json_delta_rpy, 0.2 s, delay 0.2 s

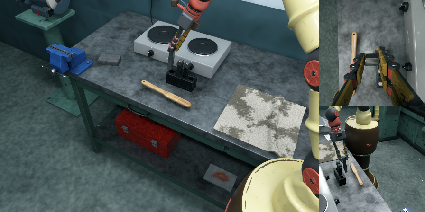R 653 -432 214, 38 10 -92, 0 -99 -11, 27. Camera 215 421 850, 35 -59 -72, -86 -51 0

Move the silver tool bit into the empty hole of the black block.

{"arm": {"position": {"x": 0.0, "y": -9.7, "z": -9.1}, "grip": 0.08}}
